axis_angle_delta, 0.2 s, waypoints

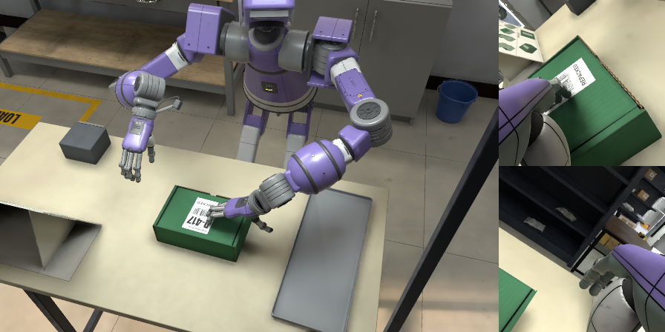R 511 -239 998, 21 1 -98, 98 -2 21, 76, tips 15 1 124, 21 92 125, 4 92 125, -13 92 122. L 544 48 875, 5 2 -100, 4 100 2, 96, tips 15 36 107, 21 -130 107, 5 -133 106, -12 -131 105. Base. Camera 1225 286 1916, -64 -20 -74, -28 96 -2

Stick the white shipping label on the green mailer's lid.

right position: 0.1 0.0 -0.1; rotation: 0.01 0.99 -0.16 0.1; gripper: 7.6; thumb: 0.0 0.0 0.0; index: 0.0 0.0 0.0; middle: 0.0 0.0 0.0; ring: 0.0 0.0 0.0
left position: 0.0 0.1 -0.7; rotation: 0.97 0.25 -0.05 1.3; gripper: 9.6; index: 0.0 0.1 0.1; middle: 0.0 0.3 0.3; ring: 0.0 0.1 0.0
base: 0.0 0.0 0.0
